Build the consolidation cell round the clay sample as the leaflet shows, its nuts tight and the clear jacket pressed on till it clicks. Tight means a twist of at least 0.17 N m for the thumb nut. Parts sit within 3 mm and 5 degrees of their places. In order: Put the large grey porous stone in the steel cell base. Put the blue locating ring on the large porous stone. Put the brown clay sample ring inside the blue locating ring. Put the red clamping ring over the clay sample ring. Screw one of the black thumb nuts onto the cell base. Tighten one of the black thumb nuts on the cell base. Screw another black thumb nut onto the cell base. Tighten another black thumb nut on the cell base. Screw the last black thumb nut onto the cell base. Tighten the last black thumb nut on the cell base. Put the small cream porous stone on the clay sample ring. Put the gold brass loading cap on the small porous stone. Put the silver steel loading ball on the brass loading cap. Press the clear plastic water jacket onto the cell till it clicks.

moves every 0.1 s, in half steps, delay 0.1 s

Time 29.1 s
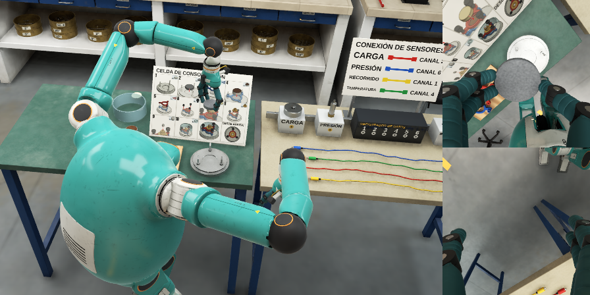C541 R561771485500600500425500567126t500425646i512574647m488574647e549703411 L498743594499600501561502421051t500537645i512467647m488470647e429680603

B479500541
B485500527
B493500513
hold
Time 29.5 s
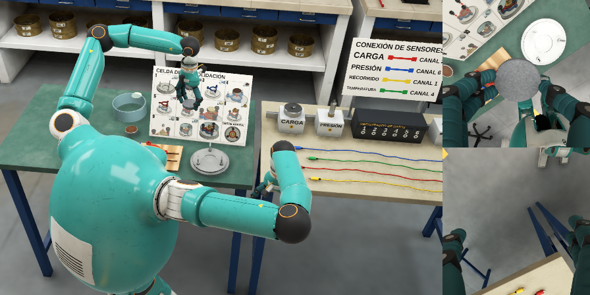C541 R556771492500600500419500558126t500425646i512574647m488574647e553703418 L481743593499600501570502428051t500537645i512467647m488470647e408680592

hold
hold
hold
hold
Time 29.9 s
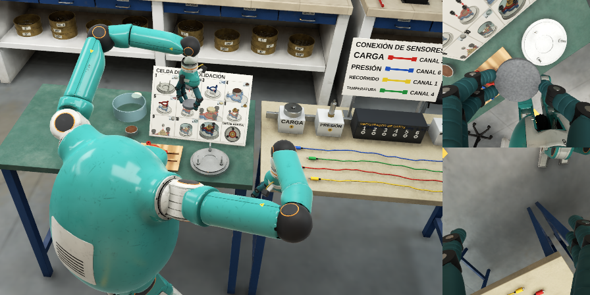C541 R557771493500600500419500558126t500425646i512574647m488574647e553703419 L482744593498600501570502428051t500537645i512467647m488470647e408680592

hold
hold
L516526491500502500500
L529550482500504500500
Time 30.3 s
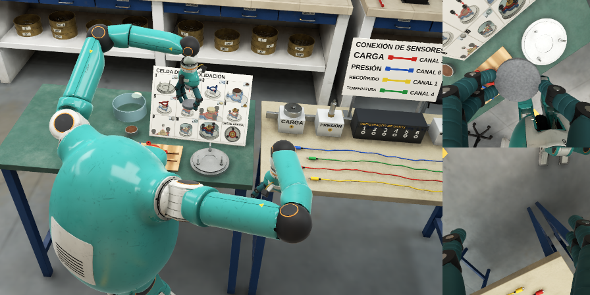C541 R557771493500600500418500558126t500425646i512574647m488574647e553703419 L482744593499600501570502428051t500537645i512467647m488470647e408680592

L537560479500506500500
L540558480500506500500
L540560480500504500500
L538560478500504500500
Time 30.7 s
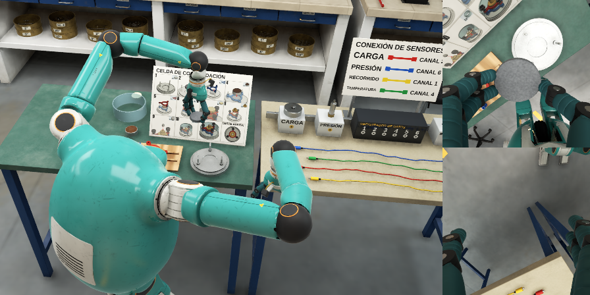C541 R557771492500600500418500558126t500425646i512574647m488574647e553703419 L490757588498600501567502426051t500537645i512468647m488470647e416685593

L537560479501506497500
L537560479501506497500e542526493
L537560479500504500500
L534556482500504500500
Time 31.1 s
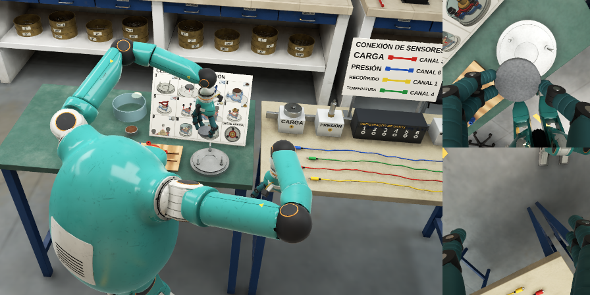C541 R556771492500600500418500558126t500425646i512574647m488574647e553703419 L498770584499600502564502423051t500537645i512468647m488470647e426692592

L522550490
L508542497
L502540499
L502542499
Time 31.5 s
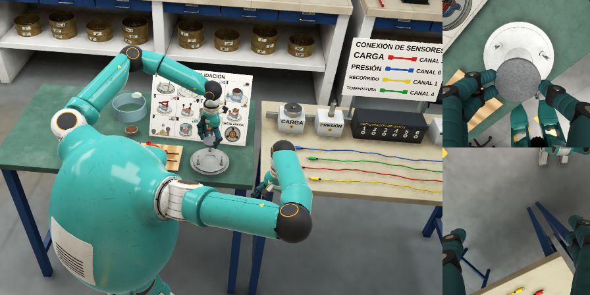C541 R557771492500600500418500558126t500425646i512574647m488574647e553703419 L502781582499600501563502422051t500537645i512468647m488470647e433698591

L502542499
L500538500
L500524500
hold
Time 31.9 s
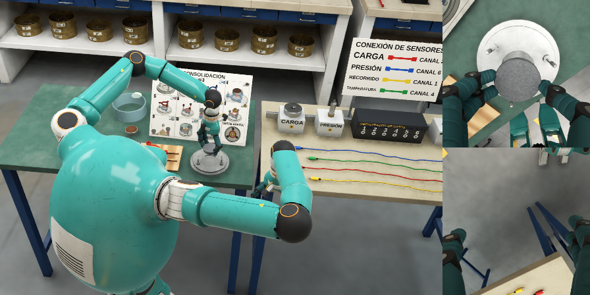C541 R557771492500600500418500558126t500425646i512574647m488574647e553703419 L502790582498600501563502422051t500537645i512468647m488470647e434703592

hold
hold
L499510498
L499522498
L500528500
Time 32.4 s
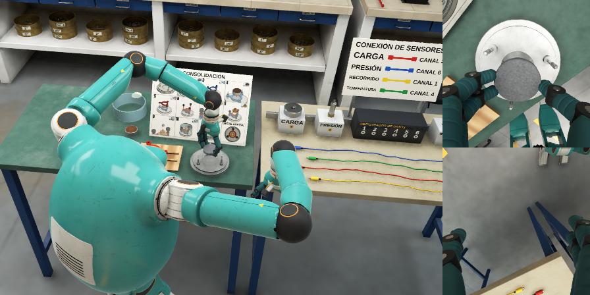C541 R557771492500600500418500558126t500425646i512574647m488574647e553703419 L503791582499600502563502422051t500537645i512468647m488470647e435704592

L501526502
L501526502e506508498
L500526500
L499526498
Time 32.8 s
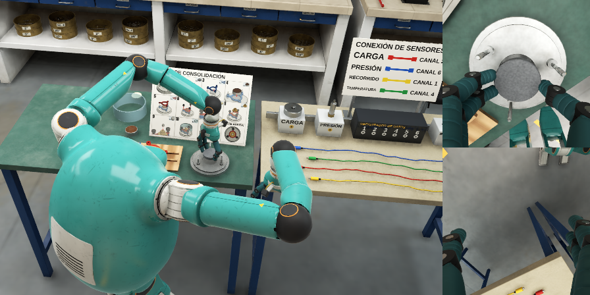C541 R557771492500600500419500558126t500425646i512574647m488574647e553703419 L503797582499600501563502422051t500537645i512468647m488470647e436707592

L499526498
L500516500
hold
hold
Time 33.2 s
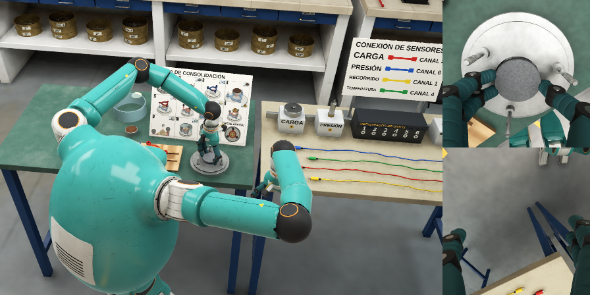C541 R557771492500600500418500558126t500425646i512574647m488574647e553703419 L502802581499600501563502422051t500537645i512468647m488470647e437710592

hold
L500500500
hold
hold
L500502500
hold
L500502500
L500500500
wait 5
Lt500492499i500507499m500506499
Lt500499500i500501500m500501500
Lt500501500i500499500m500499500
Lt500503500i500497500m500497500
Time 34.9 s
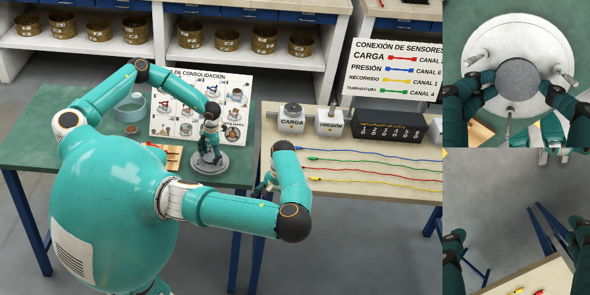C541 R556771492500600500418500558126t500425646i512574647m488574647e553703419 L502802582499600501563502422052t500537645i512467647m488469647e437710592

Lt500504500i500496500m500496500
Lt500507500i500492500m500490500
Lt500507500
Lt500504500i500495500
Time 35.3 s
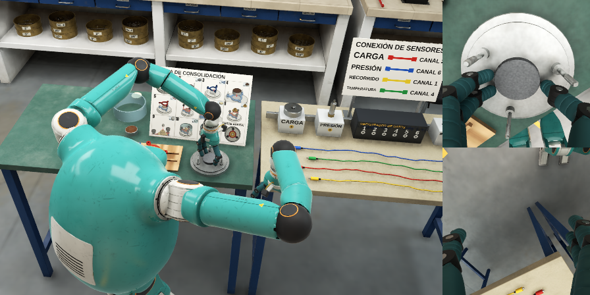C541 R557771492500600500418500558126t500425646i512574647m488574647e553703419 L503802582499600501563502422060t500541645i512463647m488465647e437710592

Lt500499500
hold
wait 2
L500494500
L501488502
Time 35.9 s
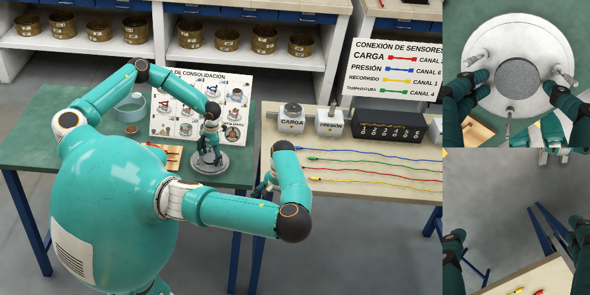C541 R557771492500600500418500558126t500425646i512574647m488574647e553703419 L503802582499600502563502422068t500543645i512458647m488458647e437710592

L501482502
L501484502
L500490500
hold
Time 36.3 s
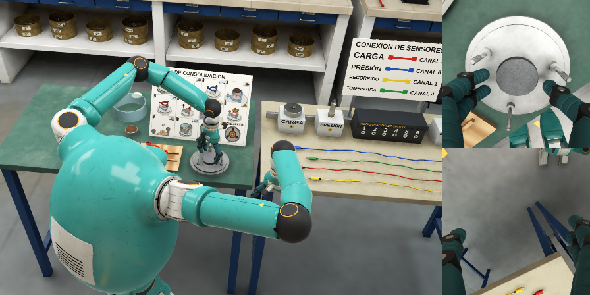C541 R557771492500600500418500558126t500425646i512574647m488574647e553703419 L503799582499600502563502422068t500543645i512458647m488458647e437708592

hold
hold
Lt500492500i500508500m500508500
Lt500488500i500512500m500512500
Lt500488500i500512500m500512500
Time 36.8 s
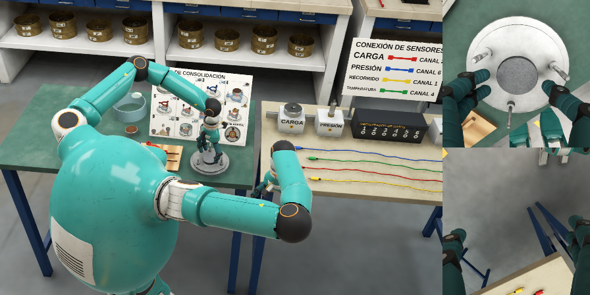C541 R557771492500600500418500558126t500425646i512574647m488574647e553703419 L503798582499600502563502422062t500540645i512461647m488461647e437708592

Lt500488500i500512500m500512500
Lt500488500i500513500m500513500
Lt500488500i500513500m500513500
Lt500498499i500502499m500502499
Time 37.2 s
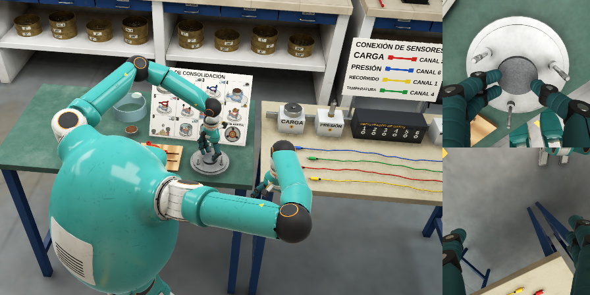C541 R557771492500600500418500558126t500425646i512574647m488574647e553703419 L503798582499600502563502422032t500525646i512476647m488476647e437708592

Lt500494498i500506498m500505498
Lt500498500i500501500m500501500
Lt500494499i500506499m500506499
Lt500492498i500508498m500508498
Lt500499501i500502500m500502500
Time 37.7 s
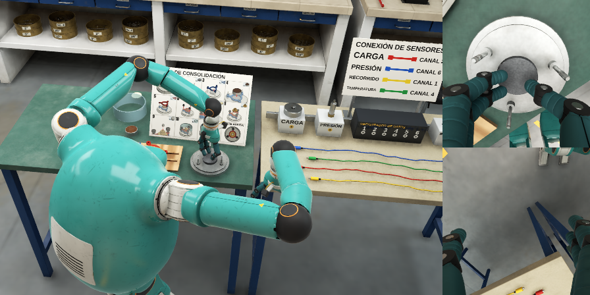C541 R557771492500600500418500558126t500425646i512574647m488574647e553703419 L503798582499600502563502422020t500519645i512482646m488481646e437708592

Lt500499500i500501500m500501500
Lt500496499i500503500m500503500
Lt500499500i500500501m500500501
Lt500496499i500503499m500503499
Lt500504502i500497501m500498501
Lm500498501
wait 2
L500502500
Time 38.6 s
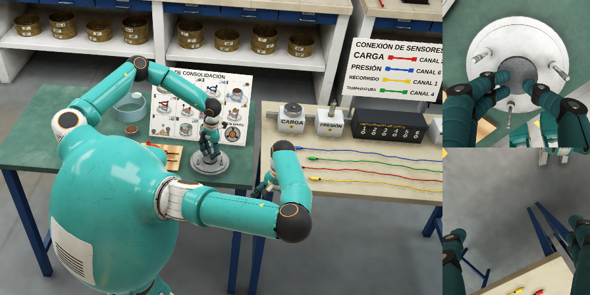C541 R557771492500600500418500558126t500425646i512574647m488574647e553703419 L503798582499600502563502422015t500517645i512484646m488485647e437708592

L500504500
L497506499
L497506499
L500506500
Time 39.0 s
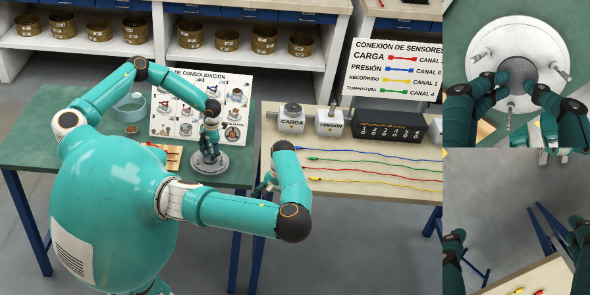C541 R557771492500600500418500558126t500425646i512574647m488574647e553703419 L502799582499600502563502422015t500517645i512484646m488485647e437708592

hold
L500504500
L500504500
L500500500
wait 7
L500502500
hold
L500504500
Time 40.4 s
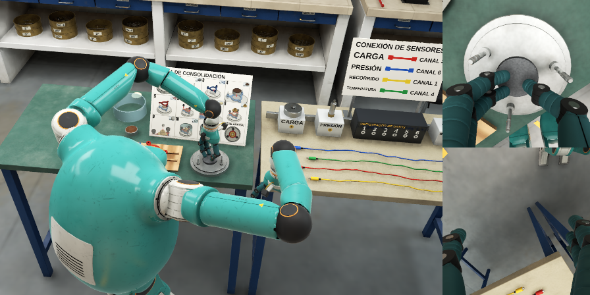C541 R556771492500600500418500558126t500425646i512574647m488574647e553703419 L503800581499600501563502422015t500516645i512484646m488485647e437709592

hold
L497504499t500501501
hold
L497502499
Lt500502501
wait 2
L497472499t500508500i500495500m500494500
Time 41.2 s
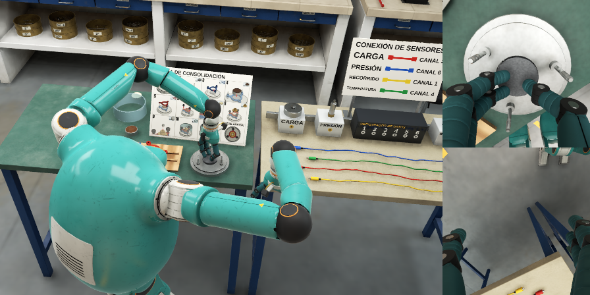C541 R556771492500600500418500558126t500425646i512574647m488574647e553703419 L502800581499600501563502422015t500517646i512484646m488484647e437709592

L494444502t500518500i500486500m500486500
L494430502t500522499i500478500m500478500
L488436501500498500500t500524499i500473500m500473500
L477460501500486500500t500525500i500472500m500472500
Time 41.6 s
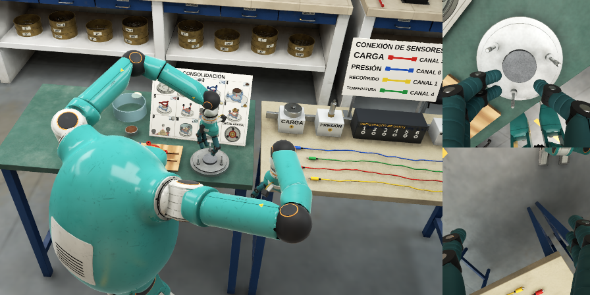C541 R556771492500600500418500558126t500425646i512574647m488574647e553703419 L501789582499600502563502422048t500535646i512470647m488470647e434703592

L463486503500474500500t500523500i500471500m500471500
L457500505500466500500t500520500i500479500m500479499
L456500506498464501500
L456500506498466501500
